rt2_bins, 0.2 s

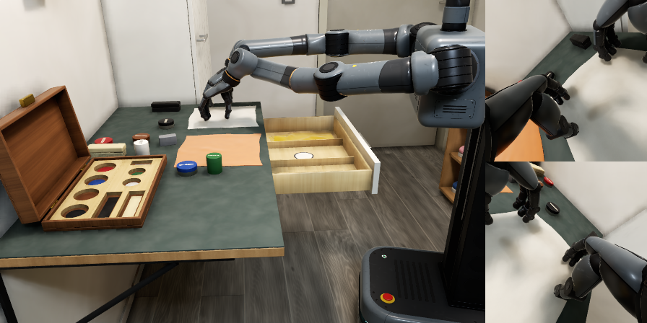R 814 -205 836, 0 0 -100, 90 43 0, 51, tips 16 13 123, 27 81 124, 6 81 124, -16 81 121. L 773 -46 836, 0 0 -100, -100 -9 0, 52, tips 17 -12 123, 27 -81 125, 6 -81 125, -16 -81 121. Base. Camera 309 1310 1296, 24 -88 -41, -97 -25 -4

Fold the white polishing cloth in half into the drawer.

0 128 129 120 128 128 128 119 128 128 128 128 128 128 128 128 128 128 128 128 128 128 120 128 128 128 118 128 128 128 128 128 128 128 128 128 128 128 128 128 128 128
